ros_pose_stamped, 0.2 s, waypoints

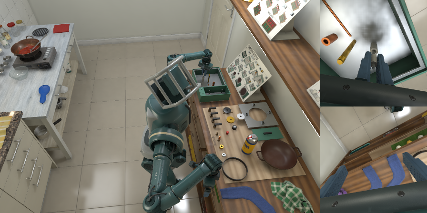R 271 -366 297, 0 0 -100, 0 100 0, 110. L 246 690 89, 0 0 -100, -87 50 0, 12. Base. Camera 139 -852 1390, -12 65 -75, 99 16 -1
right_pose: {position: {x: 0.2706, y: -0.3657, z: 0.2968}, orientation: {x: 0.000, y: -1.000, z: 0.000, w: 0.000}}
right_gripper: {position: 0.1100}
left_pose: {position: {x: 0.2457, y: 0.6903, z: 0.0894}, orientation: {x: 0.502, y: -0.865, z: -0.001, w: 0.001}}
left_gripper: {position: 0.0116}
base: {forward: 0.0000, left: 0.0000, turn_left: 0.000}

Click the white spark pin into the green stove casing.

right_pose: {position: {x: 0.2707, y: -0.3657, z: 0.2969}, orientation: {x: 0.000, y: -1.000, z: 0.000, w: 0.000}}
left_pose: {position: {x: 0.2455, y: 0.6908, z: 0.0888}, orientation: {x: 0.502, y: -0.865, z: 0.001, w: 0.002}}
left_gripper: {position: 0.0058}
base: {forward: 0.0000, left: 0.0002, turn_left: 0.000}
